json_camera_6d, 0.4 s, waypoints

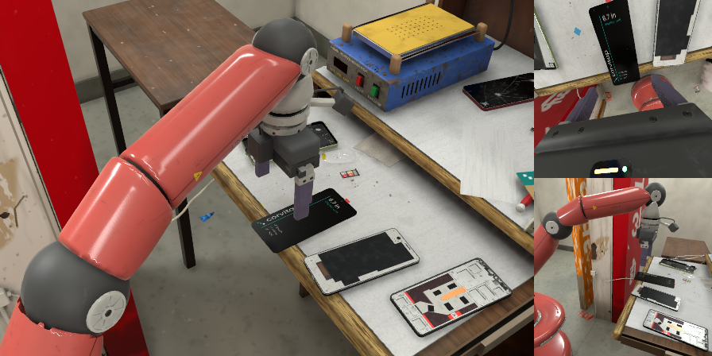R 20 15 808, 0 74 68, 52 58 -63, 94. Camera 649, 0 -74 -68
{"arm": {"position": [0.020, 0.015, 0.808], "rotation": [0.852, -0.353, 0.386, 0.523, 0.576, -0.628], "gripper": 0.094}}

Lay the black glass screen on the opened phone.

{"arm": {"position": [0.027, 0.014, 0.813], "rotation": [0.853, -0.354, 0.384, 0.522, 0.577, -0.628], "gripper": 0.094}}
